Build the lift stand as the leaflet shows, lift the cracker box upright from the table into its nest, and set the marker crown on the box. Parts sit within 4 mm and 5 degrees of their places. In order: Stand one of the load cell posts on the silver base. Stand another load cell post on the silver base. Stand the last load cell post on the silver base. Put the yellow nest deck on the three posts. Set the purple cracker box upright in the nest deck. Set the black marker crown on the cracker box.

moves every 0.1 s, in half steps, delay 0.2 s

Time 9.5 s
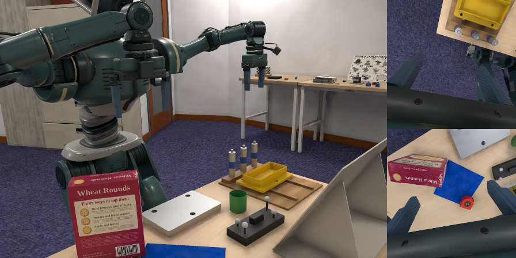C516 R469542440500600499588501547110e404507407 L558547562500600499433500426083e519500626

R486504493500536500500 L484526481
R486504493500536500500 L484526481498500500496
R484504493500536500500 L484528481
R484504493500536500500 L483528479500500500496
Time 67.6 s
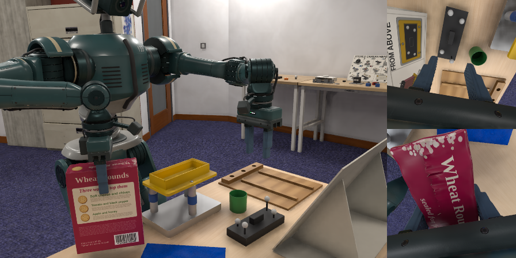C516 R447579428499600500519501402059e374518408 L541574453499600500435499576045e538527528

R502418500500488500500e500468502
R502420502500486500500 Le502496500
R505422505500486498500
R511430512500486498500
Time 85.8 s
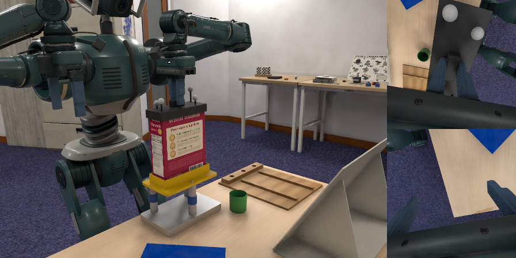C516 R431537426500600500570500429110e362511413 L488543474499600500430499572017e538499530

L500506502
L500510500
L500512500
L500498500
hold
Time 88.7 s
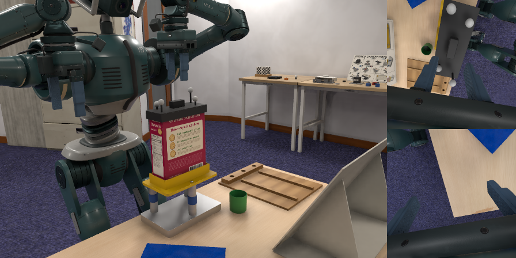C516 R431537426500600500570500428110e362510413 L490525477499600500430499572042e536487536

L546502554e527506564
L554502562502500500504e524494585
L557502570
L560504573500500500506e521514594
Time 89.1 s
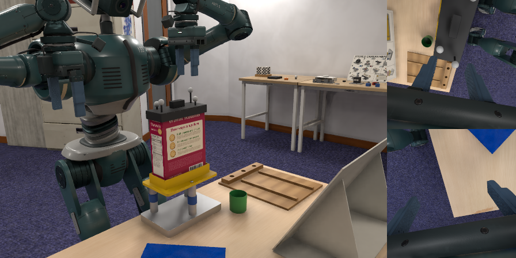C516 R431537426500600500570501428110e362510413 L499524487499600500430499572050e541488550

L562506573
L562504573500500500507
L560506571
L562506571502500500506
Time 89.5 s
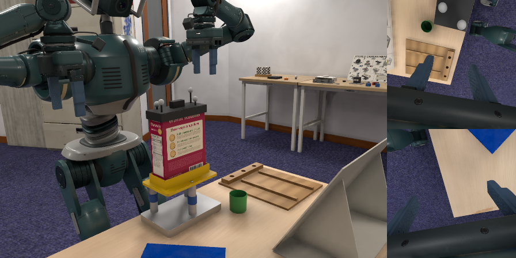C516 R431537426500600500570500429110e362510413 L512525503499600499430500572061e545492570

L562504571
L562504571502500500507e488526582
L562504573
L562502571500500498507
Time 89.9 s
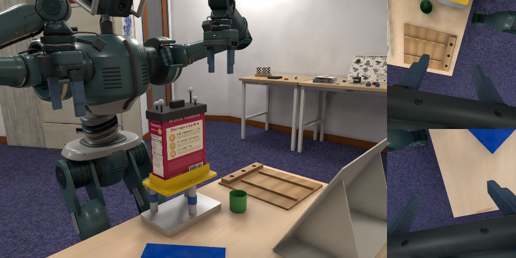C516 R431537426500600500570501428110e362510413 L525526519499600500430499572074e544500589

L560504571
L557504568502500500506
L552504563e472512555
L546504556500500500507e470502551
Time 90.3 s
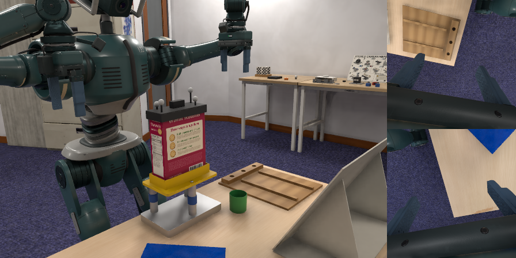C516 R431537426500600500570500429110e362510413 L538527534499600499431500572088e540506604

L541502549e474500540
L535502542502500500507
L527502531e484500522
L521504524500500498506
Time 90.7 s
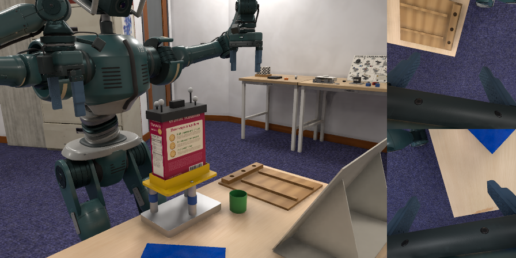C516 R431537426500600500570500428110e362510413 L548527546498600500431499572101e534507613

L514500518
L508502511e495496505
hold
hold
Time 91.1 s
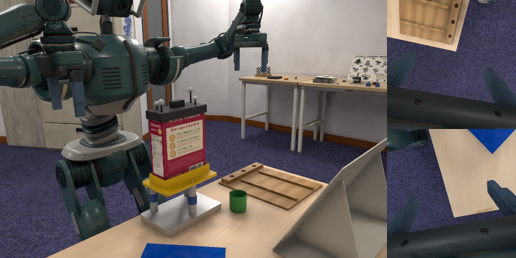C516 R431537426500600500570500429110e362510413 L552528551499600500431500572110e532507616

L500500500
hold
hold
hold
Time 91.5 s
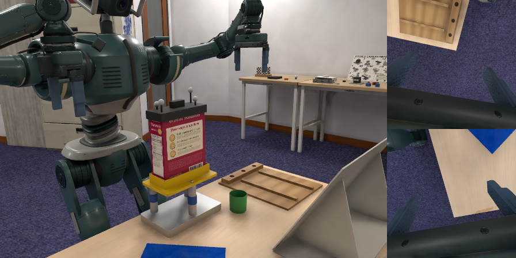C516 R431537426500600500570500429110e362510413 L552528551499600500431500572110e532507616

hold
hold
hold
hold
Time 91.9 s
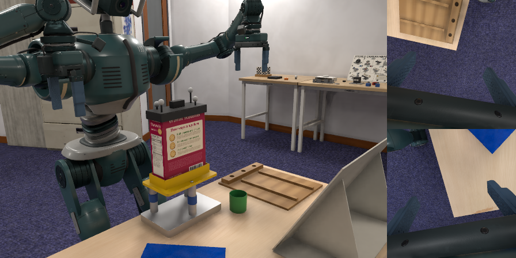C516 R431537426500600500570500428110e362510413 L552528551499600500431500572110e532507616

hold
hold
hold
hold
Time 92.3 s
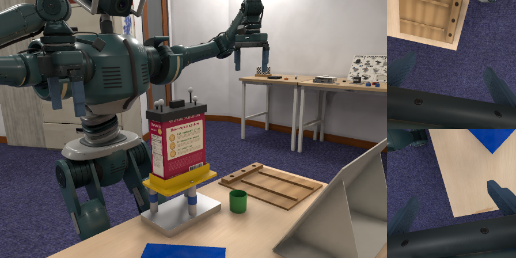C516 R431537426500600500570500428110e362510413 L552528551499600500431500572110e532507616

done
